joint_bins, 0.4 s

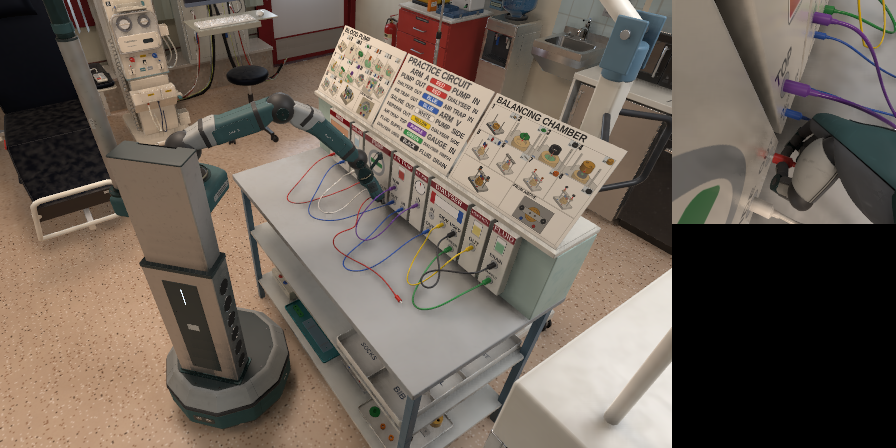R joints 62 66 71 19 93, 421 -604 913, 69 -2 -72, -61 -56 -57, 1, tips 17 35 106, 18 57 108, 7 46 63. Torso joints 771. Base. Camera -1048 -768 1978, 75 18 -64, 23 -97 0

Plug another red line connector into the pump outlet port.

126 132 119 133 129 0 128 128 128 128 128 128 128 128 128 128 128 128 128
